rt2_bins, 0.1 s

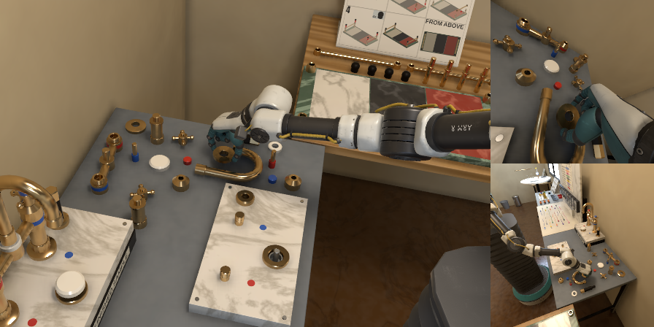R 397 -686 39, 3 -1 -100, 79 -61 3, 32, tips 15 13 124, 15 77 125, 6 45 63, -10 43 56, -22 42 51. Base. Camera 504 299 938, -12 -72 -69, -99 9 8

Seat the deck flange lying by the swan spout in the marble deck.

0 127 128 134 127 128 128 210 128 128 128 128 128 128 128 128 128 128 128 128 128 128 128 128 128 128
